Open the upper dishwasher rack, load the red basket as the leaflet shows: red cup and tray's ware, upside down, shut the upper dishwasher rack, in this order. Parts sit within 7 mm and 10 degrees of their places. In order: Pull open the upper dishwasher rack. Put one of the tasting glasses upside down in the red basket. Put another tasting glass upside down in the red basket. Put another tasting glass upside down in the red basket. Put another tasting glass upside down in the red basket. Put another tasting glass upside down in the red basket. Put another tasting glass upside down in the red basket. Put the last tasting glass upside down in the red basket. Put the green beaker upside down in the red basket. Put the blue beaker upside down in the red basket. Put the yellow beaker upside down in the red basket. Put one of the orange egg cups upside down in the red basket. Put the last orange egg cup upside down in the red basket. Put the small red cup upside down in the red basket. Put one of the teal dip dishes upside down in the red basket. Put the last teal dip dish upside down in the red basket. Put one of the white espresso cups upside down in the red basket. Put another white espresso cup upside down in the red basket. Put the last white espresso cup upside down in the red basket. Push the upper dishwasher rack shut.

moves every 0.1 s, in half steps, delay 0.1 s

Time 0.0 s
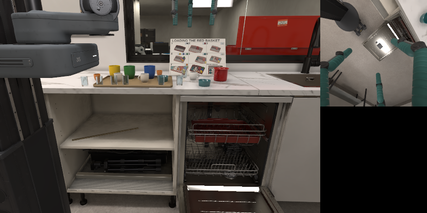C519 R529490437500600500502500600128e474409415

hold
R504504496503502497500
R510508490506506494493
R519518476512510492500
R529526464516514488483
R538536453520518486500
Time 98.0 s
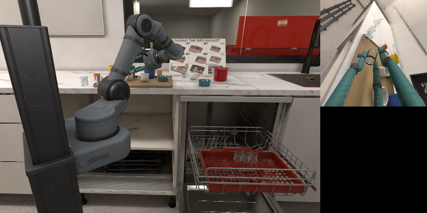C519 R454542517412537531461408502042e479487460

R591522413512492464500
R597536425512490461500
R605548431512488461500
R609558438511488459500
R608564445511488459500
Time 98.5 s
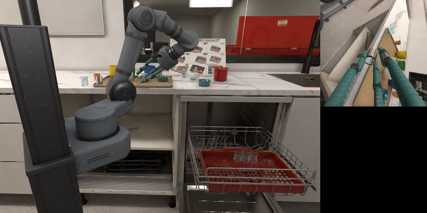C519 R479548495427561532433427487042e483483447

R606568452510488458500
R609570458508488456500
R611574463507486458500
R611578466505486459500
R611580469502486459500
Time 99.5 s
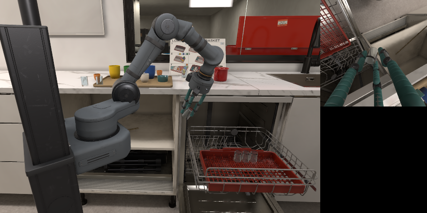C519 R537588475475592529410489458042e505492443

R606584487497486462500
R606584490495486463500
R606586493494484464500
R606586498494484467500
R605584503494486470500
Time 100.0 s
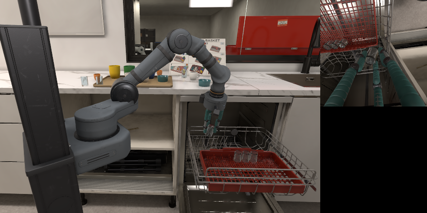C519 R565612472500597523418514444042e519505445

R599580505494488470500
R586568509495490474500
R569554512496494482500
R548538510497496489500
R530522508499498493500
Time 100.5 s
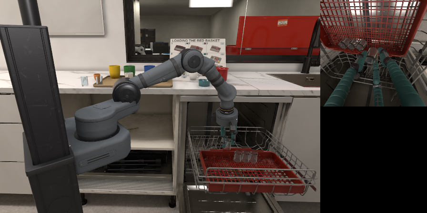C519 R589631474519596519429527435042e531523448

hold
hold
R500500500
hold
hold
hold
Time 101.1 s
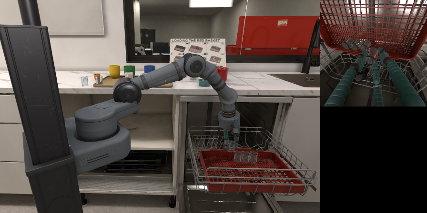C519 R593634475521596519430528434042e533526449

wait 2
R501504501
R501510501
R501520501501498501500
R503528500
R503536500
R501542501500500500500
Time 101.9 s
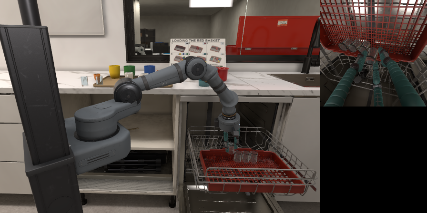C519 R593638475520596519430528434042e534529449

R501540501
R500536500
R500528500500500500500
R500520500
R500512500
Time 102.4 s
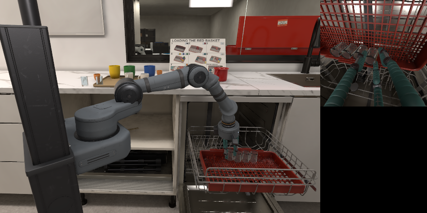C519 R593648475520596519430528434042e537537449

R500506500
hold
R500500500
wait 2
R500500500500500500515
R500500500500500500505
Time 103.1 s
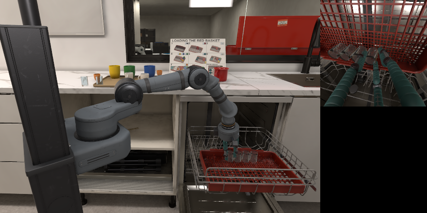C519 R593650475520596519430528434042e537539449

hold
hold
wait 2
R499496499
R497490497
R494478497501502501500
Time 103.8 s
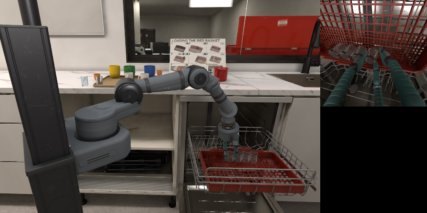C519 R593650475520596519430528434047e537538449

R487468495503502506500
R478454494505508514500
R462444492511514526500
R444434496516522540500
R426428501518528551500
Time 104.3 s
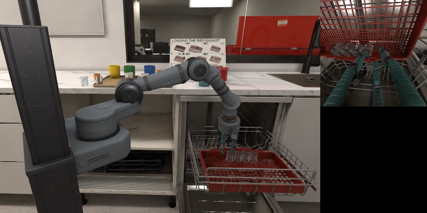C519 R587638473508597524422521442047e536530446

R411422505517528558500
R399416507517528561503
R394416510513526560500
R392416511507524557500
R391418513504520554500
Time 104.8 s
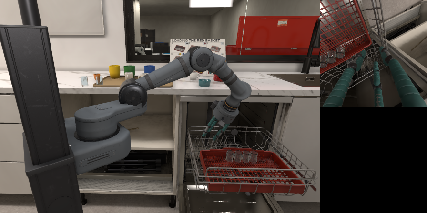C519 R561616475469587539408483465050e537519438

R389420514503518552506e485476495
R388422516500514552500
R388422518497512549500
R391424518497510547500
R391424518496510545504
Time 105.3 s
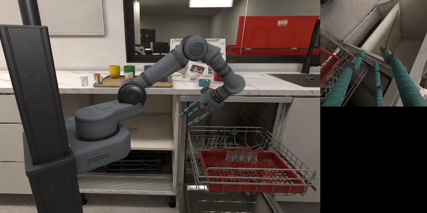C519 R532595479442567546420444480056e531509437

R389426520495508544500
R388428521493504542500
R389430523493502539500
R388432524495502538505
R388434527493502537500
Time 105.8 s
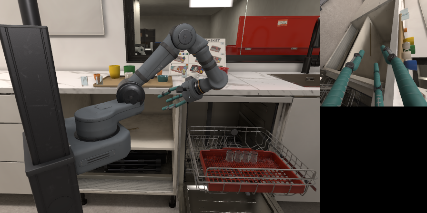C519 R502575484425546548444418489061e520499440

R388434527492500535500
R387436530492498532500
R387438532494498531506
R386442534492498530500
R386446537494498528500
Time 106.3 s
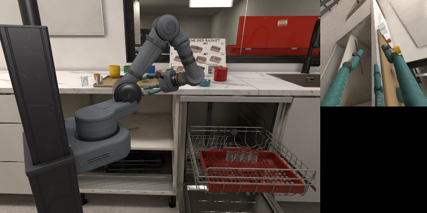C519 R471558492415526546469405496071e505491446

R386450539495498524500
R386452542495498521500
R386456545495498518500
R390464550495498515500e410494536
R400472548497498511500e409500534
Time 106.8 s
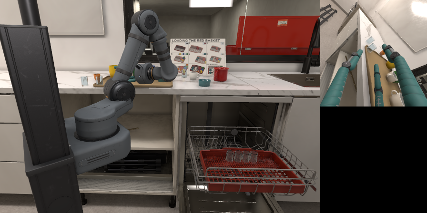C519 R441545503411511544488401501071e485486454

R413480544497498508500e419502528
R440486532500500506500e444502517
R464492520
R484496509
hold
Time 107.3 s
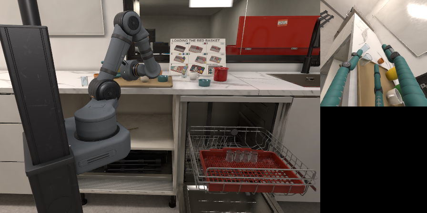C519 R423541512410507543493400503071e467486460

hold
hold
hold
R496504504
R491510508499500501494
R483516517
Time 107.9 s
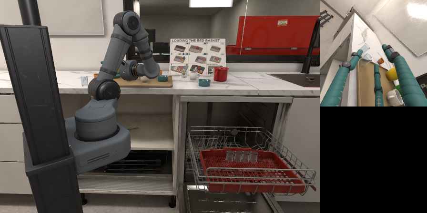C519 R422542513410507543494400503071e466486460

R477522522500500500491
R471526525
R470526526
R473522521
R478518512
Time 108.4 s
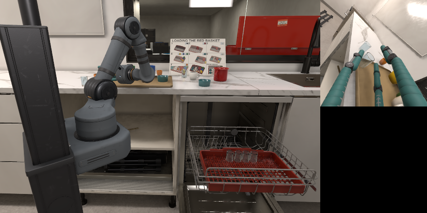C519 R415548519410506542494400503061e465490467

R487512507
R494506503499500499460
R499502501499500499460
R499500501500500500460
R499500501500500500460
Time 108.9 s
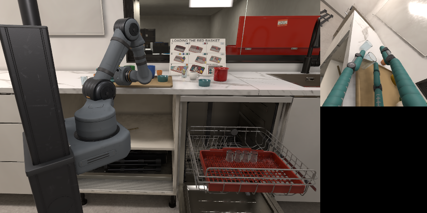C519 R413550520410507543494400503051e464491470

R500500500500500500460
R500500500500502500460
R500500500500502500460
R500500500500500500460
hold
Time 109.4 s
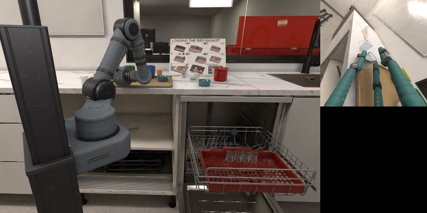C519 R412550520410507543494400503043e464491470

hold
R500492500
R500482503
R501464510
R501452516
